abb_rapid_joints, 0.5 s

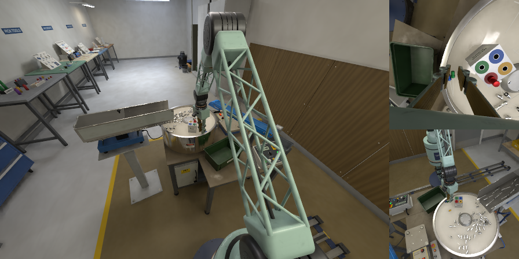R joints 5 51 93 -7 35 73, 875 -97 36, 1 -7 -100, 95 31 -1, 26. Torso joints 155. Camera 61 188 769, 74 -20 -64, -26 -97 0
MoveAbsJ [4.9,51.2,93.3,-7.1,34.5,72.8], vmax, fine, tool0;
g_MoveTo 26.1;
Set_torso [155.2];

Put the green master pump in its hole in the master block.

MoveAbsJ [5.1,51.6,94.0,-6.8,33.0,72.5], vmax, fine, tool0;
g_MoveTo 9.9;
